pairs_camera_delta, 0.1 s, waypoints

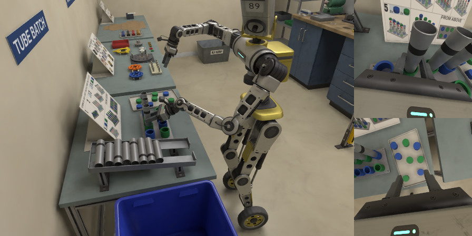R -79 -348 1604, -37 82 44, -20 -53 82, 56. L -158 2 1366, -89 35 30, 6 -56 83, 35. Base. Camera 1665, -4 -83 -55

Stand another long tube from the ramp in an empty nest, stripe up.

R: position x=+0 y=+1 z=+0 | L: position x=+0 y=+0 z=-1 rotation rx=-0.6 ry=+0.2 rz=-0.3 grip=-34 | base forward=+0 left=+0 turn_left=+0.0
